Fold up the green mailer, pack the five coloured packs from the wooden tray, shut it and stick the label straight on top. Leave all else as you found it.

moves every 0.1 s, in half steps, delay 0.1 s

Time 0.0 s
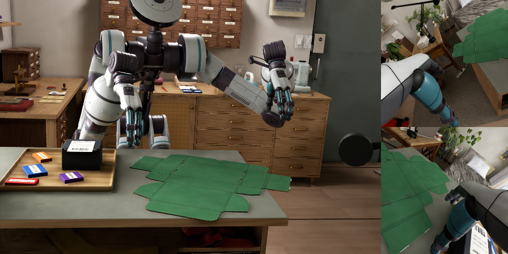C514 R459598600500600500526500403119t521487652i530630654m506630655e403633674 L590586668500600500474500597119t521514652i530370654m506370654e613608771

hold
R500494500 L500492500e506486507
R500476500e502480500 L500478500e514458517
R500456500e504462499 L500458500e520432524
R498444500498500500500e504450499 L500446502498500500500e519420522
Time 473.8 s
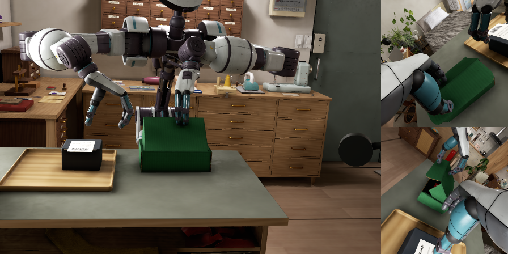C514 R446588595501600495600499508086t514485651i530591655m506592655e356538682 L499586624500600501502499600055t521480653i530404655m506404655e601540706

R583516411522506506500e638500409 Li500500499
R591520421520506506500e646502417 Lt500499500
R599524438517506504500e643506430
R606534459515504505500e632508447
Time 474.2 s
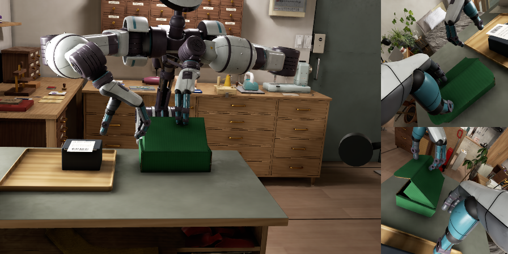C514 R463592579498599511600501504086t514485651i530591655m506592655e385539665 L500586624500600501502499600055t521480653i530404654m506404655e601540706

R604536482511504504500 Lt500499500
R602534500509502504500 Li500500501
R599536513507502503500
R598536518506502501500e563516487
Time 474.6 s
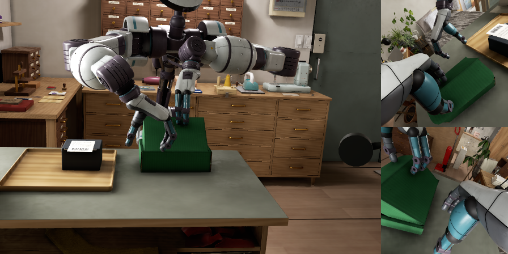C514 R484599578496598520600503502086t514485651i530591655m506592655e404542659 L500586624500600501502499600055t521480653i530404655m506404655e601540706

R590540520504502501500e553514491
R578540522504502501500
R556540525
R532536526
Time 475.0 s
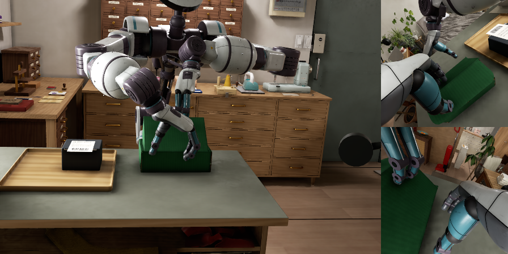C514 R500607583495597523600504501086t514485651i530591655m506592655e414546658 L500586624500600501502499600055t522480653i530404655m506404655e601540706

R515530523
R509528521 Li500500499
R505520513
R501510506
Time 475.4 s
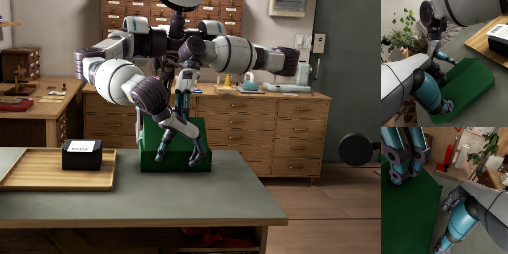C514 R502613587496597523600504501086t514485651i530591655m506592655e411549658 L500586624500600501502499600055t521480653i530404654m506404655e601540706

Li500501500
R500502500502500500500
hold
hold
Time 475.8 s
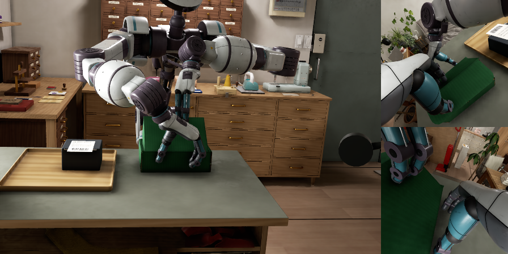C514 R502613587496597524600504501086t514485651i530591655m506592655e411550658 L500586624500600501502499600055t521480653i530404654m506404655e601540706

hold
R499500506
R499502513500498500500 L500500500498500500500
R498502511 L500502498494500499500i500500501
R499502506 L499504496489498498500
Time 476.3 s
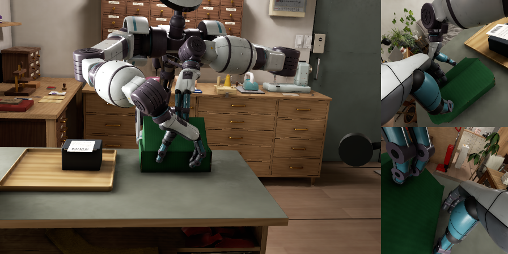C514 R502613589496597523600504502086t514485651i530591655m506592655e410550659 L500586624500600500502500600055t521480653i530405654m506404655e601540707

L499508496487498497500
L498510498485498497500
R500500500 L498512498483500497500i500500499e507504505
Re500490498 L500514500481500498500
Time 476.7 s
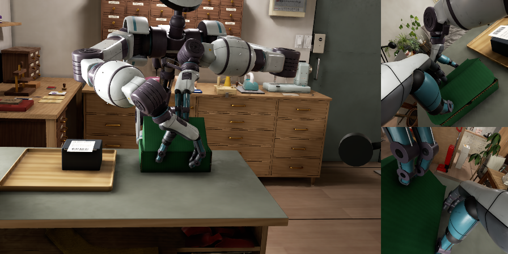C514 R502613589496597524600504502086t514485651i530591655m506592655e409550659 L499587623502600491500509600056t521480653i530404655m506404655e602542707

L500516498481500498500
L500516498483500497500
L499520496485500497500
Rt500501500 L501518496487500497500t501498500
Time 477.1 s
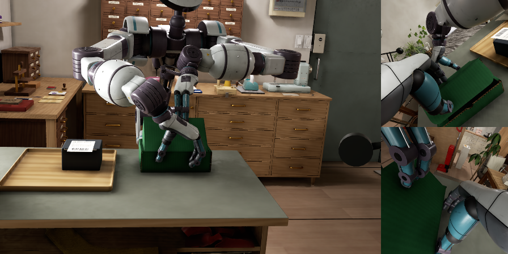C514 R502613589496597524600504502086t514485650i530591655m506592655e409549659 L499590622503598479501521598056t521480653i530404654m506404655e603544708

Rt501503501 L502518498489500498500t502498500
Rt501505501 L502516498491500498500
Rt501505502 L502512498494500499500
Rt501505502
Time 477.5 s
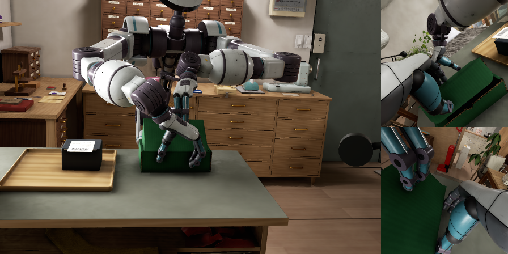C514 R502613589496597524600504502083t514488651i530591655m506592655e409549659 L500592622505596473501527596056t521481653i530404654m506404655e604547709

Rt501505502 Lt501497501
Rt501503500
Rt501497498 Lt501496500
Rt500493497 L501508496498500500500
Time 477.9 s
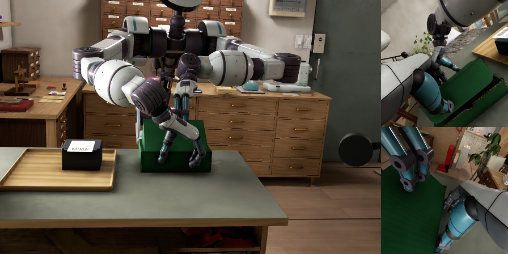C514 R502613589496597524600504502078t514493653i530591655m506592655e409549659 L500593622505596472501528596056t521481654i530404654m506404655e604547709

Rt502501501 L501510494496500499500
Rt502504502 L501514494496500499500t501496500
Rt502504502 L499514494494500499500t501496500
Rt502505501 L500516498491500498500
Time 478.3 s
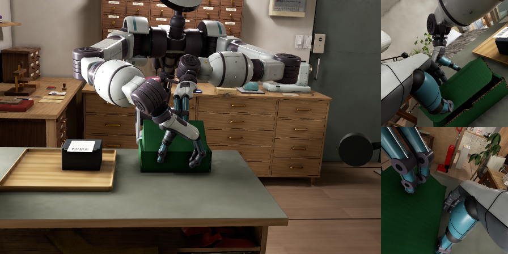C514 R502613589496597523600504502079t514491652i530591655m506592655e409549659 L500594621505595470502530595056t521480654i530404654m506404655e604549709

Rt502504501 L500516500489500498500
Rt502504501 L500518502487500499500e501514504
L499518504485500497500t502496499e501516504
L497518507483500497500e499520504
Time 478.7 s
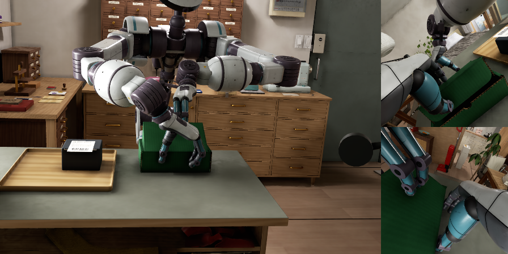C514 R502613589496597523600504502077t514494653i530591655m506592655e409549659 L499597621506593463502537593056t521480654i530404654m506404655e604551710

L498520509485500497500
L499516506487500499500
L499510506489500498500
L499508504
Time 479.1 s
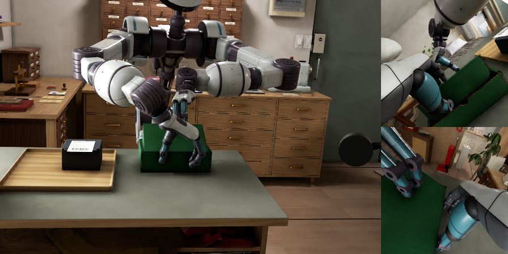C514 R502613589496597524600504502076t515495653i530591655m506592655e409549659 L499599623507589454503546589054t522478653i530404654m506404655e605555711

hold
Lt500499501
hold
Lt500499501i500501501
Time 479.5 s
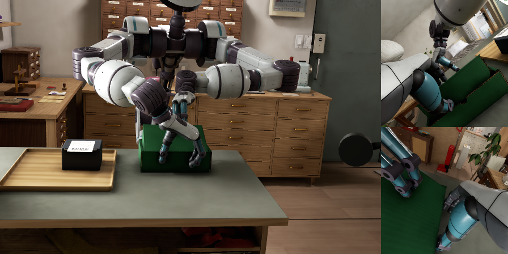C514 R502613589496597524600504502076t515495653i530591655m506592655e409549659 L499599623508588453503547588054t522479653i530404654m506404655e605556712

L499502504506500501500t500499500
L496500511513500503500
L495502515517500503500i500501500
L494504520519500502500t499500500i500503499e499484494
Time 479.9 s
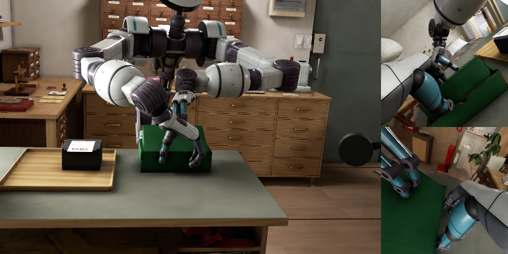C514 R502613589496597524600504502076t515495653i530591655m506592655e409549659 L499599625507590458502542591056t522479653i530402655m506404655e605554711

Rt499489497 L495506524525500503500m500501500e499482494
L496508521530500506500i500504499e499482496
L497508515534500507500t500501500i500504499
L498510511538500506500
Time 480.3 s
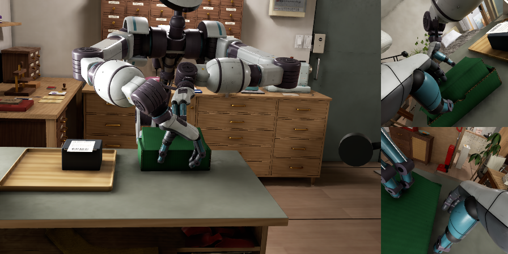C514 R502613589496597524600504502084t515487651i530591655m506592655e409549659 L498600630504596474501526596055t521479653i530403654m506403655e605551710

Rt500499500 L499512504538500506500i500503500
L500510500538500506500m500501500
L501510496534500505500
L501508496528500504500e487488488
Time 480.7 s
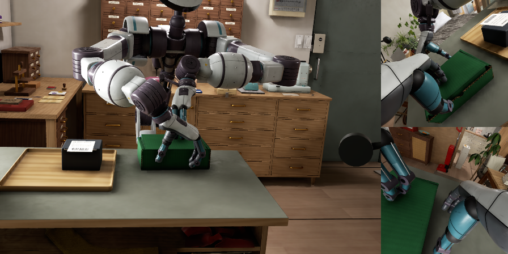C514 R502613589496597524600504502086t514485651i530591655m506592655e409549659 L497603632500600500501500600054t521480653i530406654m506404655e602550708

L499510496519500504500
L500508498513500503500i500499500m500501500
Li500498500
L500510502504500501500i500497500
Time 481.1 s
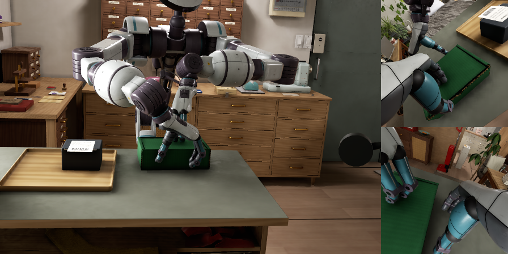C514 R502613589496597524600504502086t514485651i530591655m506592655e409549659 L497603631498599512501488599054t521480653i530406654m506404654e601548707

hold
Li501497501
R500498498
R499480494
R500460490 Li501497501
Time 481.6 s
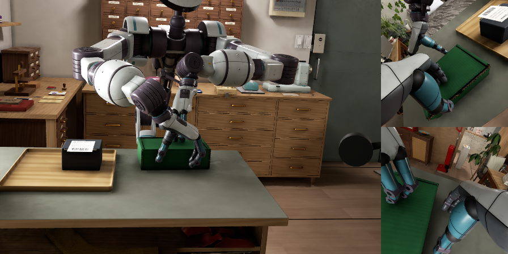C514 R502612589496597524600504502086t514485651i530591655m506592655e409548658 L497603631497599512501488599054t521480653i530406655m506404654e601548707

R495434487 L506510501i500496501
R487420486498502498500 L515510501
R465412489492504490500e444462508 L527510502502502500500i500496500
R441414494486506483500 L539510502m500500501
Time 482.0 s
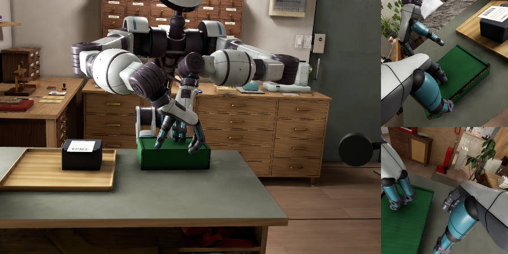C514 R499597587499598521600501501086t514485651i530591655m506592655e405542659 L499603632497599512502488599054t521480653i531405655m506405654e603548708

R416420498481508478500 L549508502503502497500
R406426500480508474500 L555508500503502497500m500499501
R406434502480508474500e376498551 L559508498502502498500i499498500
R419442503482508475500e392498552 L561510499502502500500m500498500
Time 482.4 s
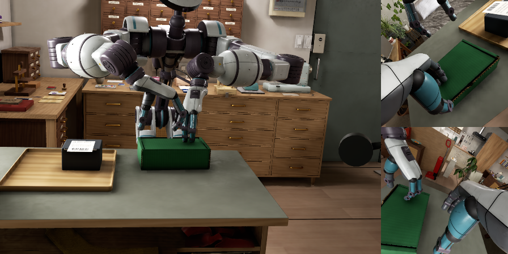C514 R482581586516599506599484496086t514485651i530591655m506592655e379540668 L509603632498599512504488599055t521480653i531403655m506406655e610548714

R441456502486506483500 L563510499502504500500i498499500m500497500
R462474502491504488500 L563510499e535496531
R482488500 L559510500504502499500
L549508500i499501501
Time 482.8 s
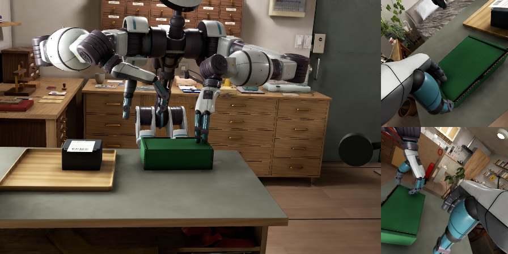C514 R473574587525597497597475494086t514485651i530591655m506592655e367540674 L520603632498599512507488599056t521480653i530403654m506404654e617548720

L535508501502500498500
L525510501502500498500
L515510501
hold
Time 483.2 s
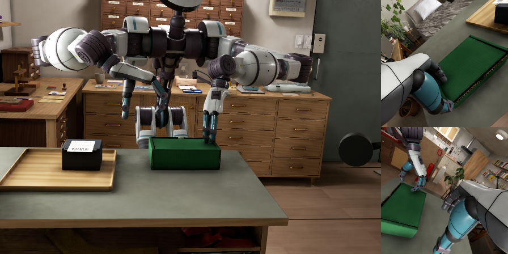C514 R473574587525597498597475494086t514485651i530591655m506592655e368540674 L525603632498599512508488599055t521480653i529404655m506403655e620548723

Li500500499
Lm499500500
hold
hold
L504504501
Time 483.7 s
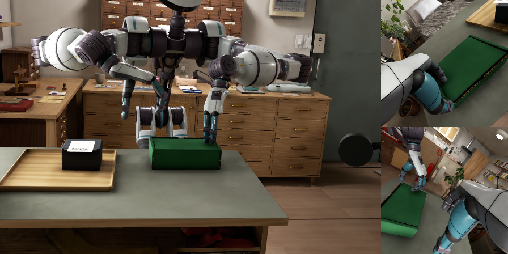C514 R473574587525597498597475494086t514485651i530591655m506592655e368540674 L525603632498599512508488599055t521480653i529404654m506404654e620548723

L504498501
L504488499m499500501
L502476500
L500470500
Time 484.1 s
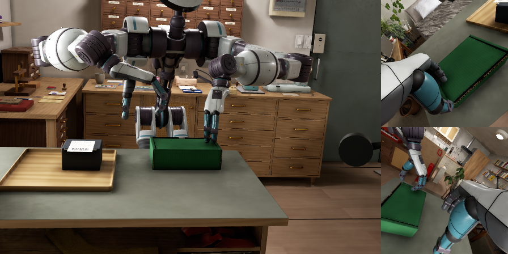C514 R473574586525597498597475495086t514485651i530591655m506592655e368540674 L526601632498599513507487599055t521480653i529404654m505403655e620547723

L500474500
L500484500m501501500e500486498
hold
hold
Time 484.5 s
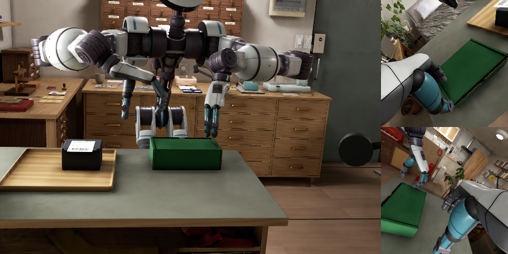C514 R473574586525597498597475494086t514485651i530591655m506592655e368540674 L526597632498599513507487599055t521480653i529404654m506404655e620544723

hold
R499502504502504500500 L508482500t500496500i501503501m500504500
R497504507504510499500 L519464502500504500500t500495500i501504501m500506500
R495508513506520501500 L547456508496512501500i500505500m500506499
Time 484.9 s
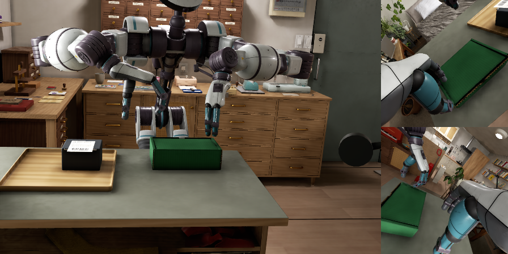C514 R473574587525597499596475491086t514485651i530591655m506592655e366540675 L527594632499599513508487599050t521477653i530406655m506408655e621543724

R494512518506528501500 L575464515495520503500t500495500i500506500m500506500e552486560
R494516520508534500500 L598476518493528504500t500496500i500506500m500506500e562494579
R494516522510536500500 L606486518491532504500t500496500i500506500m500505500e564502590
R492518520510536500500 L611496521491536504500t500495500i500506500m500506500e561508595
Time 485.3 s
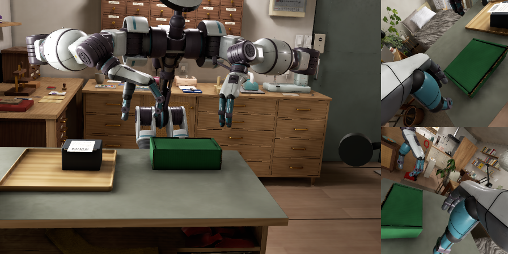C514 R472577591524597499592476468086t514485651i530591655m506592655e359539680 L545588635499600508526493596038t522472654i530413655m506415655e632541738

R490518521510538500500 L613498523491536504500t500495500i500506500m500506500e556508596
R488520521511538502500 L613496521491536506500t500495500i500506500m500505500e546508588
R488516521510536500500 L612494519491536506500t500495500i500506500m500506500e538506582
R490518521510536500500 L614496518491536504500t500495500i500506500m500506500
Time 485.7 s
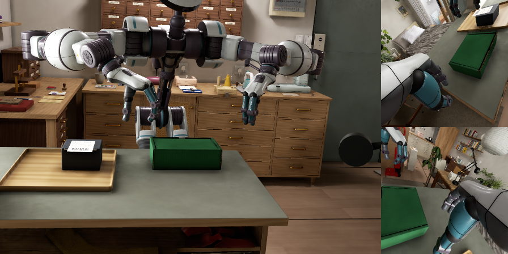C514 R469581595524597500580480443086t514485651i530591655m506592655e352535686 L568587639497600501551500586025t522467654i530421655m506421655e642543757

R492516520510536500500 L614496516493536504500t500495500i500506500m500506500
R492516520511538502500e479482519 L608498516493534504500t500494500i500506500m500506500
R490518519511538502500e483484516 L597498514493530504500t500494500i500506500
R490518519511538502500e486488513 L574498511495522503500t499494500
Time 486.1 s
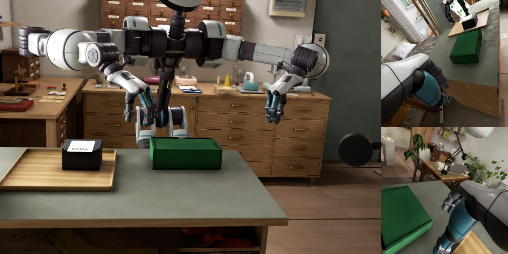C514 R468584599524597501562486423086t514485651i530591655m506592655e348532689 L590586642494600495570507571011t522460654i530428655m506429655e646545768

R490520519511536502500 L549500508498514500500t499494500
R492520518511536502500 L521500504500508500500t500495499i500503499m500502499
R490524519511538502500 Lt500498500i500500499m500500499
R492528520511538502500 L500500498i500499500
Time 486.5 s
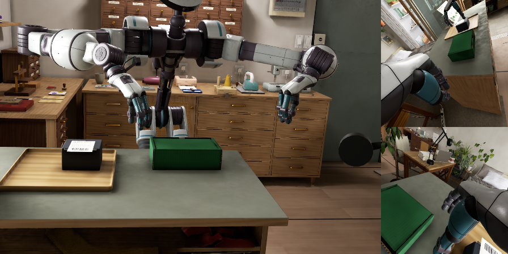C514 R466589603523597502540493409086t514485651i530591655m506592655e346532691 L596586643493600494574509566002t521454653i530432654m506431654e647546769

R494532520511538502500 Lm500499500
R499542516511538502500e510506490
R505554515511536502500e515508484
R513574512509530502500e526518476
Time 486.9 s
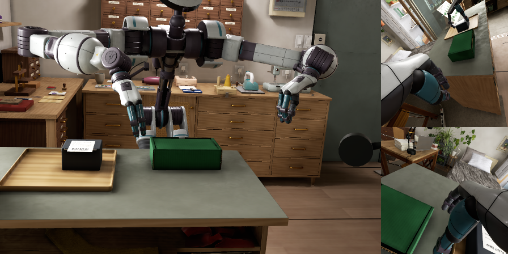C514 R465597606524597503514500401086t514485651i530591655m506592655e348534689 L596586643493600495574509566005t521455654i530429655m506430654e647546769

R518586508508524500500e528530476
R524576505504516501500e529528475
R530552506e526518478
R537528508500502500500
